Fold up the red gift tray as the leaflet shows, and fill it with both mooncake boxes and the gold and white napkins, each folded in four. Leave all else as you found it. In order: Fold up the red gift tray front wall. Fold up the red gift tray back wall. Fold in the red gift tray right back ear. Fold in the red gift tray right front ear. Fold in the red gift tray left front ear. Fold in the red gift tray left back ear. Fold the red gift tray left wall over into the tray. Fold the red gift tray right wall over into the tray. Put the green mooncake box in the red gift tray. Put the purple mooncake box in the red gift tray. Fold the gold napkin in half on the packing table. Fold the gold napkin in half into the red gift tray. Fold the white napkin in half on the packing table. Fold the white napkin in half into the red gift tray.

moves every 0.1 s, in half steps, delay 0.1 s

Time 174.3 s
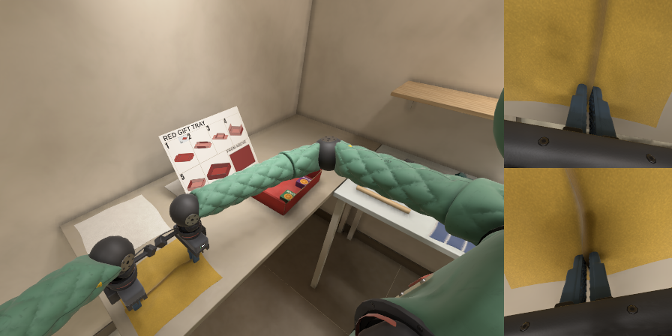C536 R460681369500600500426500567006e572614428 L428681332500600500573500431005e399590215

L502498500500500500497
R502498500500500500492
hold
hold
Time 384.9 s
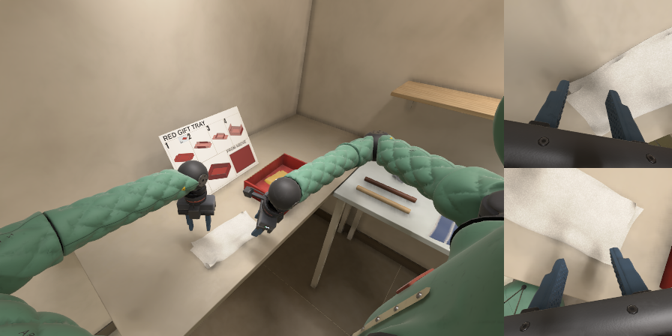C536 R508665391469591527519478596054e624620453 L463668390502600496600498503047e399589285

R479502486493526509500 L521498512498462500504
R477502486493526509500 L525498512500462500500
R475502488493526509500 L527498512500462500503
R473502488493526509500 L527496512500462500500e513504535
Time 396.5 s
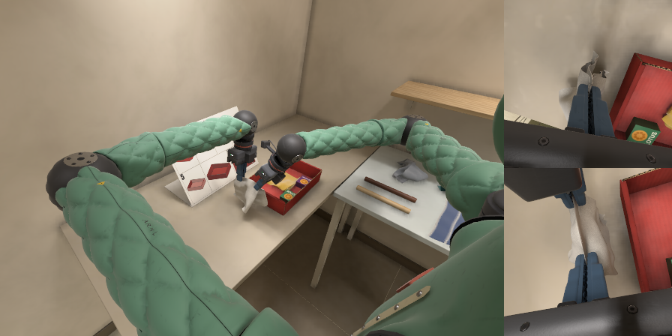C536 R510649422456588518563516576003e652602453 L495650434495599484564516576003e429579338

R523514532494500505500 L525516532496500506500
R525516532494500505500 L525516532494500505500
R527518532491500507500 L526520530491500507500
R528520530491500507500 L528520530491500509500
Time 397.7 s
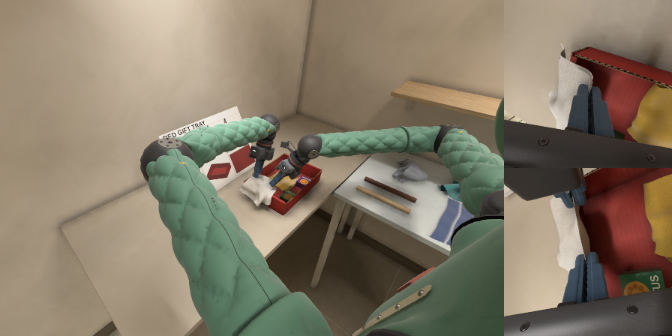C536 R525661442445583504559536572003e681605444 L511661454482593468560536571003e458584363

R519512518 L518514520498500504500
R511506511498500502500 L511506511
L504500502
hold
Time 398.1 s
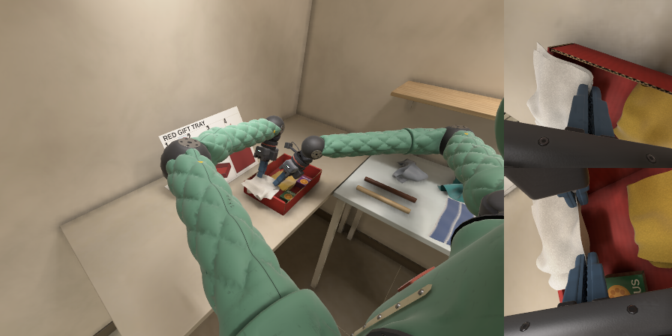C536 R529664446443582502559539571003e685606442 L515664459480592466559539570003e466587367

hold
hold
hold
R498496496 L498496496
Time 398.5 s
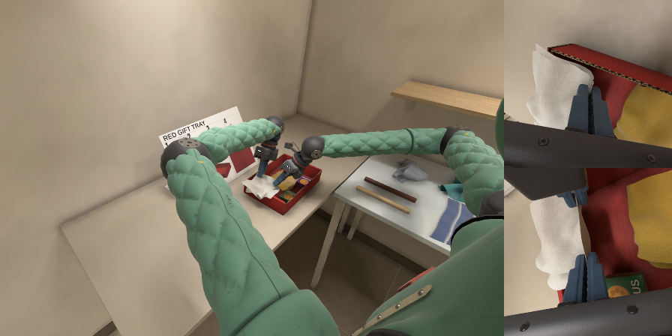C536 R529664446443582502559539571003e685606442 L514664459480592467559539571003e466587367

hold
hold
hold
R508504505 L506504504
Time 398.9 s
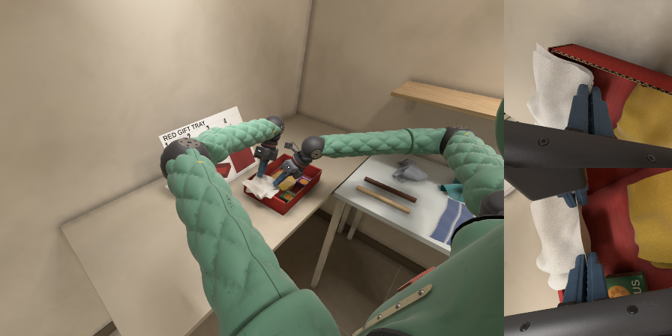C536 R529664446443582502559539571003e685606442 L514664459480592467559539571003e465587367

R513510511 L513510511
R519514518 L517514515
R517512515 L515512515
R513512515 L513512515
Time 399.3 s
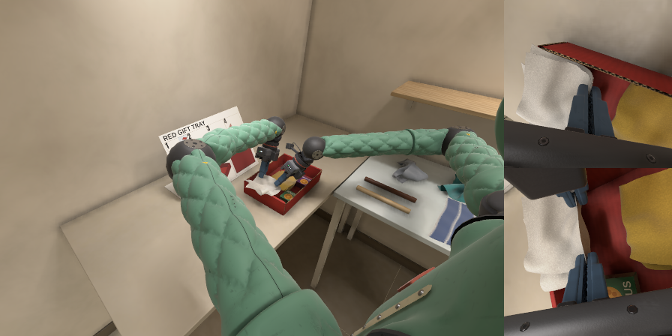C536 R531666448443582501559539571003e687606441 L516666461480592466559539570003e469588369

R511512513 L513512513
R513514511 L511514511
R513514511 L511514511
R513516511502500498500 L515516511502500498500
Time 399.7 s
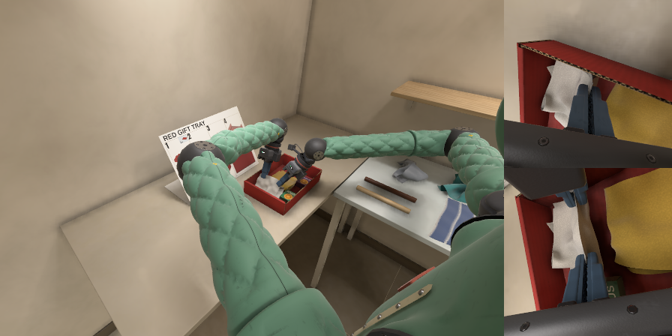C536 R534669451443582502558539571003e689607440 L519670464480592466559539570003e474591371

R513518513 L515518513
R511518509502500498500 L511518509502500498500
R508514505 L508514505
R502506500 L504508498
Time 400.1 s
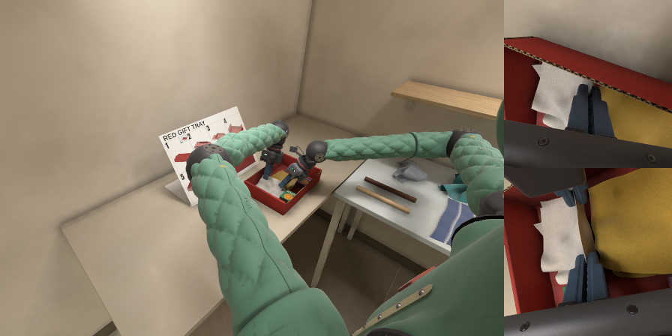C536 R536674454444583502559538572003e691607439 L522674467481592467560538571003e478594373

R500500498
hold
hold
R504496502 L504496502
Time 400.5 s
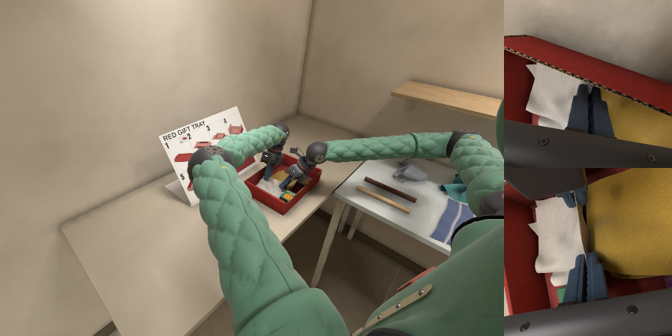C536 R537675455444583503559537572003e691608438 L522675467481593467560537571003e478595373

R507496507 L507496507
R507496507 L508496505
hold
hold
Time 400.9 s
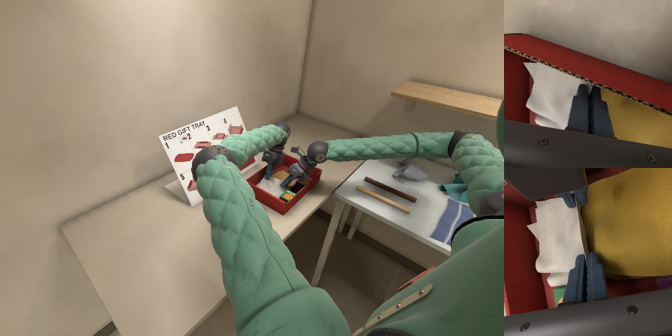C536 R538675456444583503559537572003e692607438 L524675469481593467560537571003e480595374

hold
hold
hold
R500494498500500500515 L500494498500500500514
R502490498502500500524 L500490500502500500523
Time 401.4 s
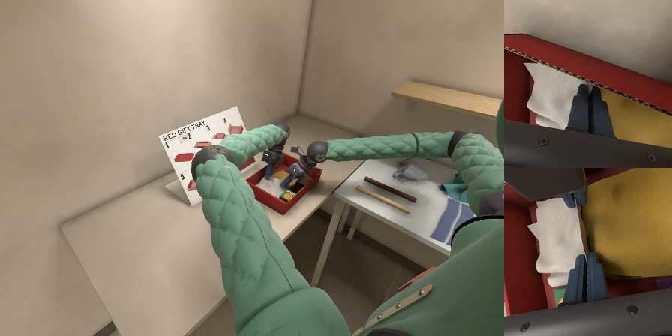C536 R538675456444583503559537572003e692607438 L524675469481593467560537571003e480595374

R502486500502500498500 L502484500
R504480500502500496519 L504480502504500498521
R506468504504500496500 L508470505504500494500
R509458507508500495500e498482504 L508460505507500493500
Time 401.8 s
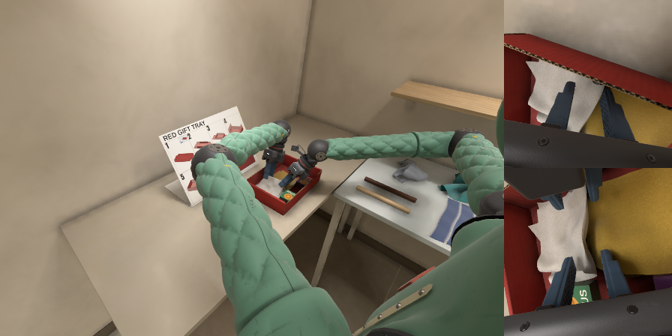C536 R539673457445584503559536572032e692606438 L524673470481593469560536571032e480594374

R512448505513500491500 L510448505513500491500
R510446503515500487500 L510446503515500489500
R504462500511500491500 L506460500511500491500
R500484498 L502484498504500494500
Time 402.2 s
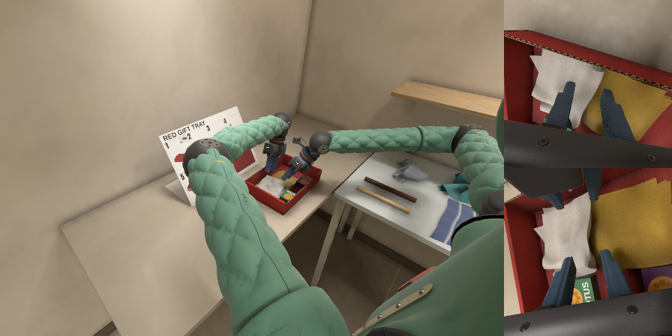C536 R541664458450586510561527574032e693602438 L526664471487596476562527574032e475589372

R502498498502502498500
hold
R500498498500500500500
hold
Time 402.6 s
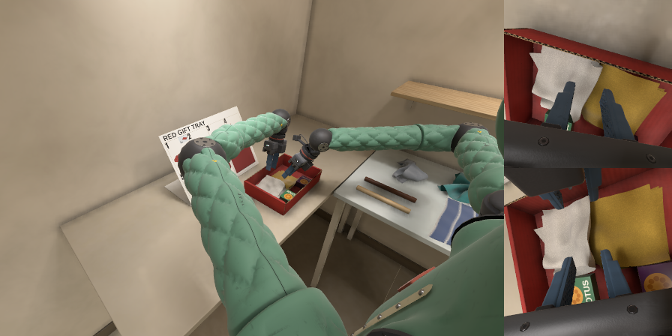C536 R541662458452587513562524575032e692602439 L526662471490597478563524574032e474588371

R498496496
hold
hold
R487500485504500496484 L493504489504500496484
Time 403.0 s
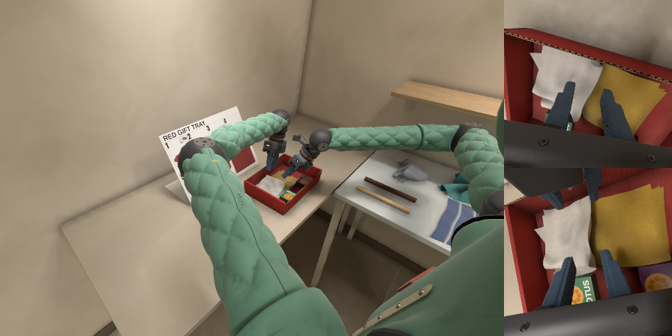C536 R541662458452587512562524575032e692602439 L526662471490597478563524574032e474588371

R474506470506500495468 L486510481511500493468
R465516461506500495500 L478522476513500491500
R465526461504500496500 L480532476511500491500
R476536472504500496500 L487544483509500491500
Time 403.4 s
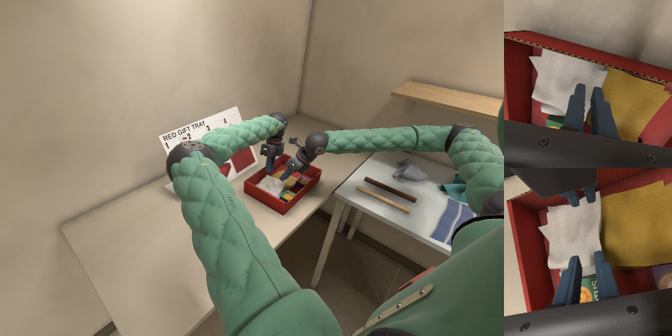C536 R537664454454588515563520575007e687604441 L524665469493598483564517575000e466590368

R485542483 L493550491509500493500
R495534492e479512506 L498546496
R498526494 L500536498
R502514500502500500500 L500522498
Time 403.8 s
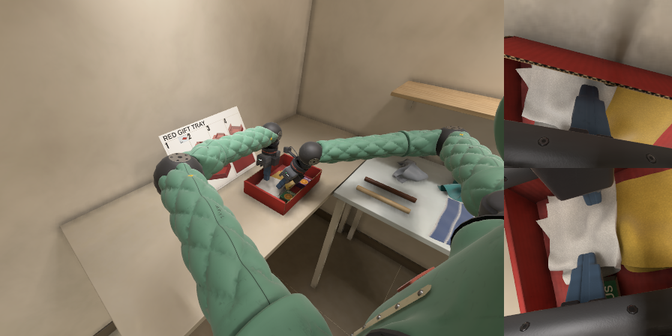C536 R533672450456588516563518576000e683607443 L522675467498599488564510576000e461596364

R506510502 L498514496
R509504509
R513500513
R515498517
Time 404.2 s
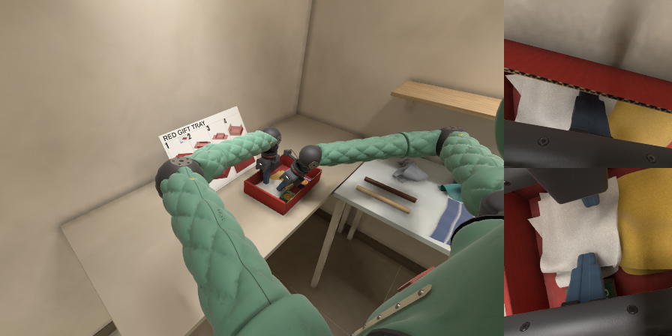C536 R534675451456588517563517576000e683608443 L522679467498599488564510576000e461598364

R515498517
R515498517
R517498517
R515500515
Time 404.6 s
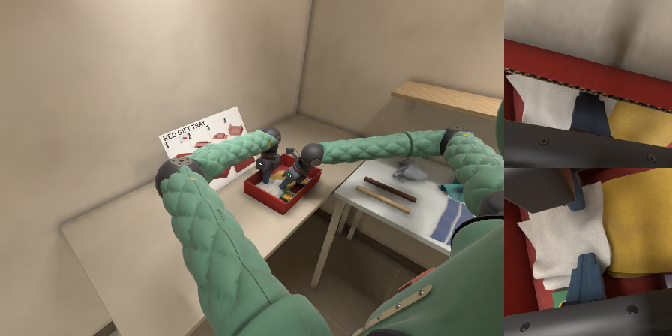C536 R537675455456588517563517576000e686607441 L522679467498599488564510576000e461598364

R515500515
R513500515
R513500513
R507500507
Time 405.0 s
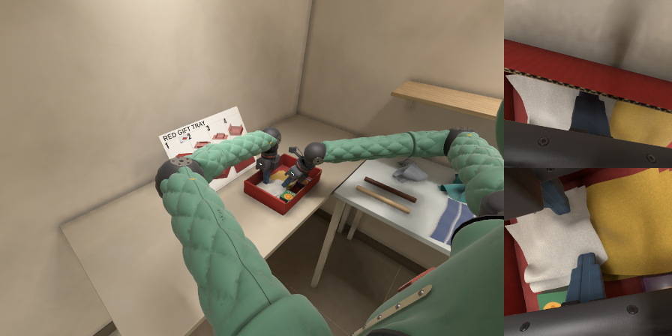C536 R540676459456588517563517576000e689606440 L522679467498599488564510576000e461598364

hold
hold
R500496498
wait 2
R500496498
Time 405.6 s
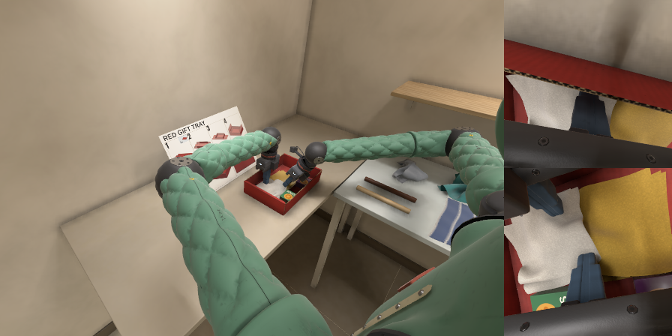C536 R542677460456588517563517576000e690606439 L522679467498599488564510576000e461598364

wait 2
R498496498
hold
R498498498 L500494498
R500504496 L500488498
R498506496 L502476500
R498506496 L506462502498500502500
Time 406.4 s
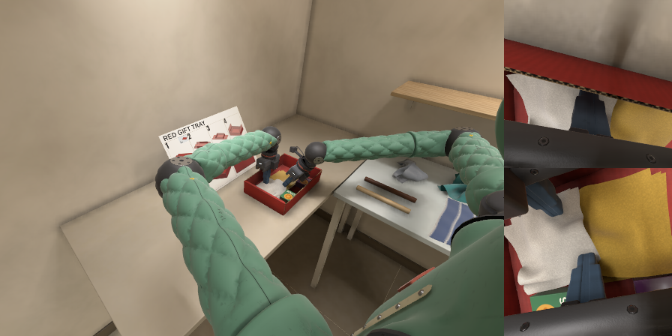C536 R541677460456588517563517576000e690606439 L522678467498599488564510576000e461598364

R498504496 L511460509
L519472518496500504500
L520494520
L517514515
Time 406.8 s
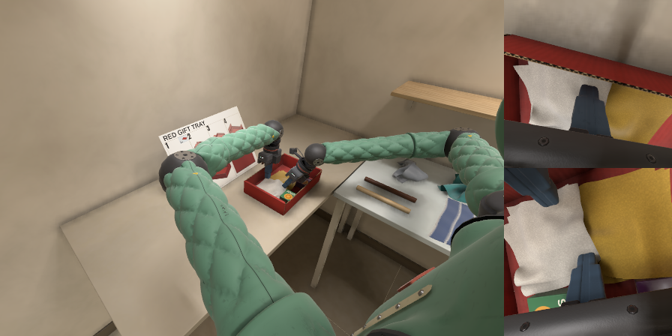C536 R541678460456588517563517576000e689607440 L524672469497599486564512576000e465595367

L507526507
L504526502
L502520500
L502514498
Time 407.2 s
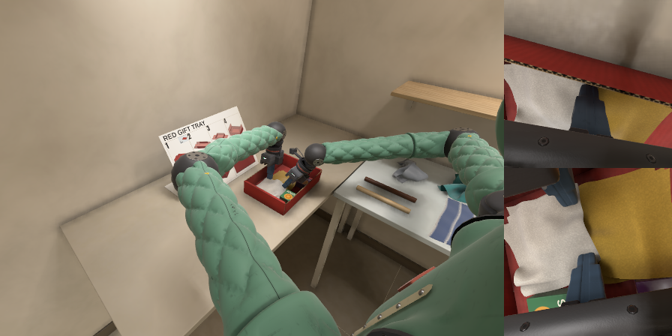C536 R541678460456588517563517576000e689607440 L526677472496599486564514576000e470597369

hold
L500500498
R500492496 L500490498
R500480496 L500478496
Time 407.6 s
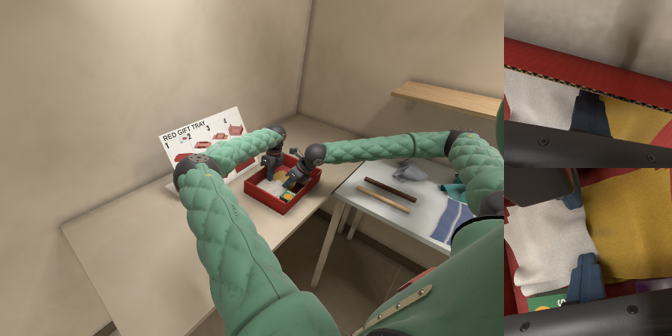C536 R541678460456588517563517576000e689607440 L527679472496599486564513576000e470598369

R502460496 L500460498
R504438496 L502440498
R504442496e502478502 L504442498
R502466496e496486504 L502464496
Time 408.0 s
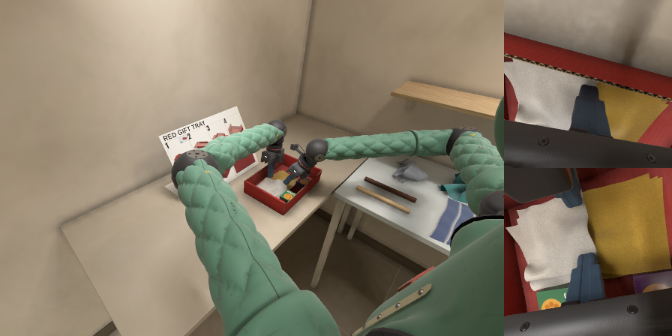C536 R542672460456588517563517576000e691605439 L527672472496599486564513576000e469595369

Re494500503
hold
hold
hold
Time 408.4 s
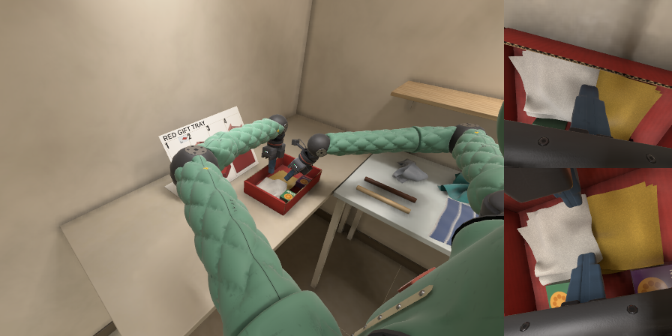C536 R542668460456588517563517576000e691603439 L527668472496599486564513576000e469593369

hold
R500496494
L500496496
hold
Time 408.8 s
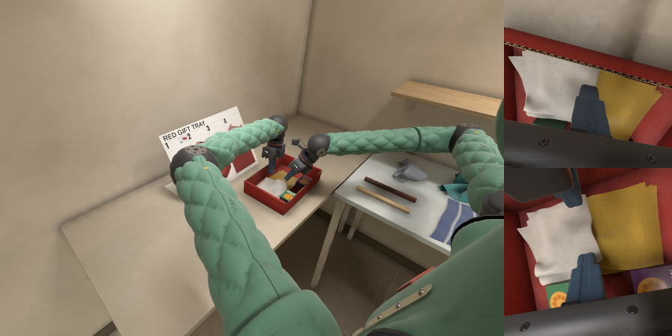C536 R542668460456588517563517576000e691603439 L527668472496599486564513576000e469593369

hold
hold
R493492489502500498500 L485460485504500498514
R488486479506500495500 L472426472506500495525
R479482466509500493500 L461406463509500493500
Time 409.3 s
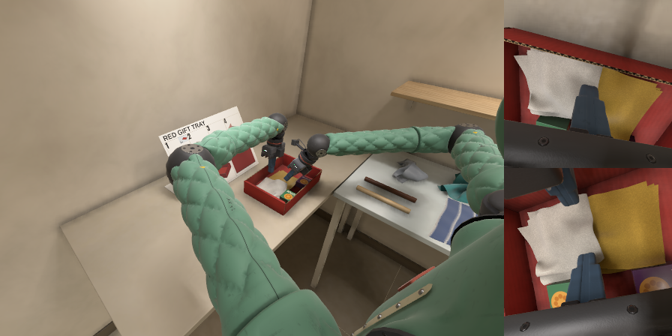C536 R541667459456588518563516576000e691603439 L525664471497599487564512576000e467591368

R473484460509500493500 L462410455507500493532
R469490459507500493500 L456426444504500494500
R469494459505500490500 L451444434504500496508
R469500461503500488500 L448456427504500496500
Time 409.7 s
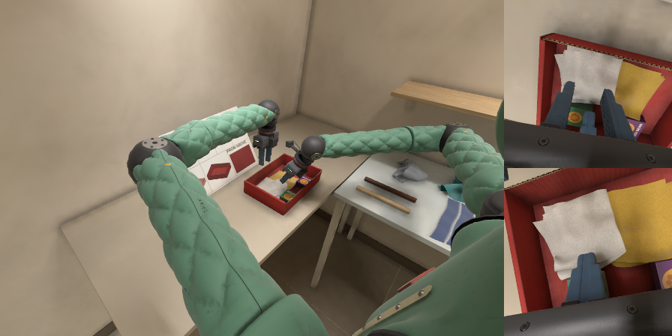C536 R536665451461589522564509577000e684604443 L517648461501600492565505576041e452582359

R467506459501498486500e436510525 L444456421504500496507
R471514463499498484500e432506524 L445460417504500496500
R476518470498500480500 L447466413504500496504
R486522481492500479500 L453474412e439490433
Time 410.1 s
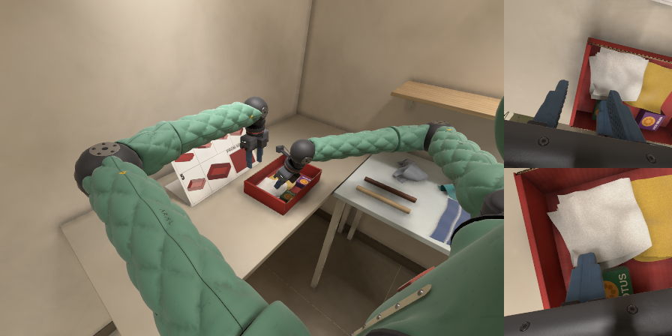C536 R530668444470593522564502577000e672605447 L506640446503600496565501576053e435578344

R491522489488500481500 L455478410502500500500e443492433
R498526494485500483500 L459484408e447496433
R500528496487500485500 L460488406502500502505
R500530498489500487500 L460490404
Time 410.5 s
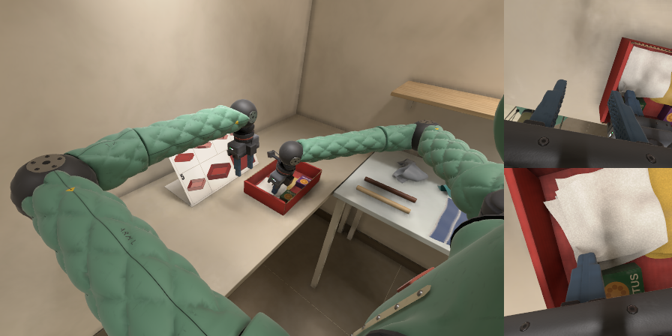C536 R529673443483598514564500577000e663606450 L497636428503600498565499576058e421575328

R500528498493500489500 L458490402502500502500
R500522498495500494500 L458488402500500502500
R500514496496500496500 L461490411500500502500
R500506498 L475492440500500502500
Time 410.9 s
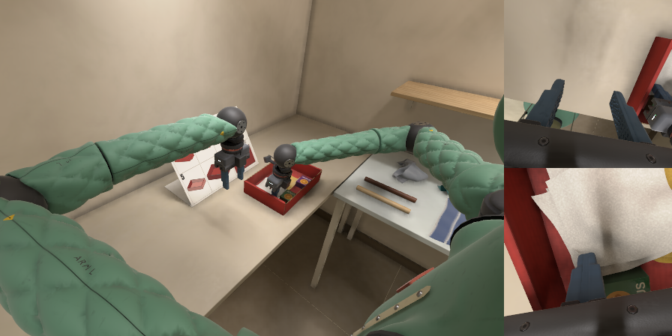C536 R529679442489599509564500577000e659608451 L488635408502600500565499576058e411574311

R500498498 L490496475500500502505
R500484500
R500470500
R501454508500500502500 L500498498500500500497
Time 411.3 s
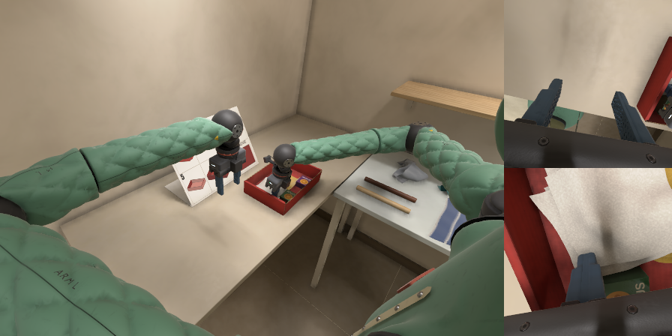C536 R529678443490599508564500577000e659608451 L486634404501600500565500576063e407573305

R504444520498500502500
R512452549496500504500
R516468574494500505500
R521488586491500507500e525494494
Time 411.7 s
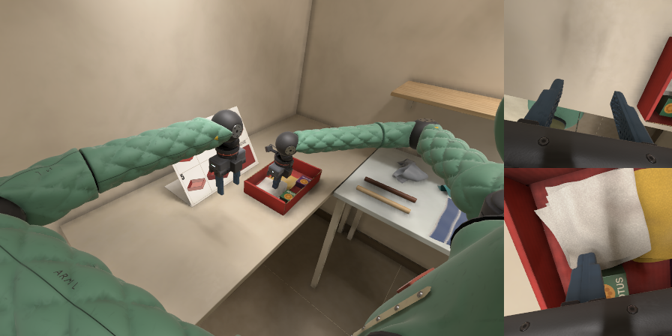C536 R530669450488599506564503577000e662605451 L486634403501600500565500576060e407573304

R519504582491500507500e516500495
R515520557
R508530531498500504500 L498496496
R503534508
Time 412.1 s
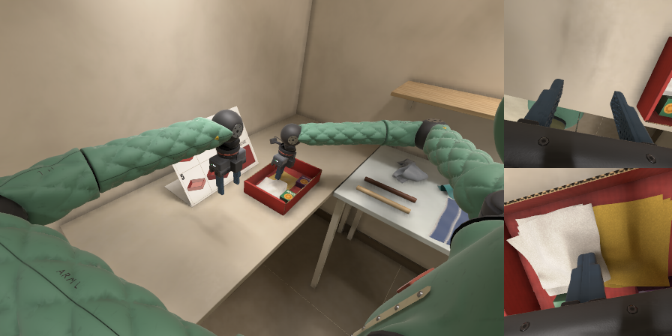C536 R534671464484599501563509577000e667604449 L486634404500600500565500576060e407573304

R504532502
R502526500
R502522498
R500512496
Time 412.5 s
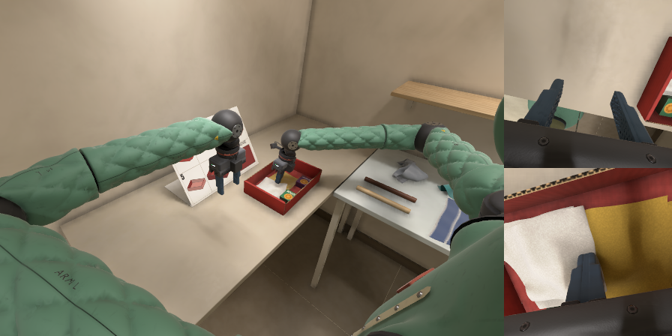C536 R534678466483599501563510577000e668607449 L486634403501600500565500576060e407573304

R498500496
R498484498
R500468498502500502514
R504444494505502506510
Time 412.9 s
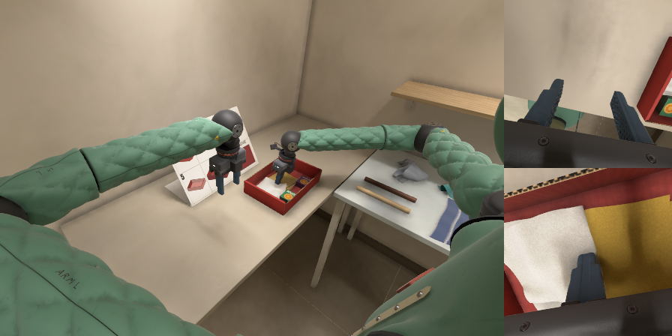C536 R534678466483599501563510577000e668607449 L486634403501600500565500576060e407573304

R509432493507502511500e520478496
R506448495
R502478496504500502500
hold
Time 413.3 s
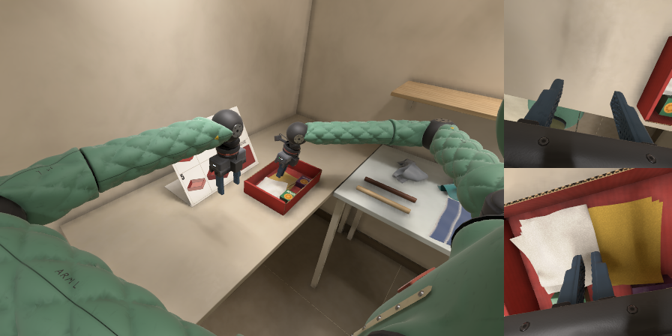C536 R535667465478597505563511577010e673603447 L486634403500600500565500576060e407573304

R498498498
hold
hold
hold
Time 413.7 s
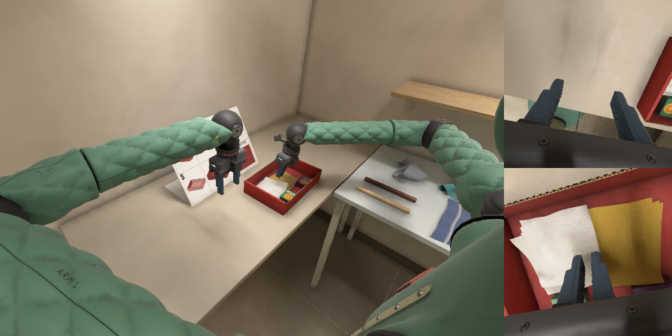C536 R535668465478597505563510577010e673603448 L486634404501600500565500576060e407573304

R503460488502500498510
R508426479502500498521
R511410469504500496500
R514418457504498496514
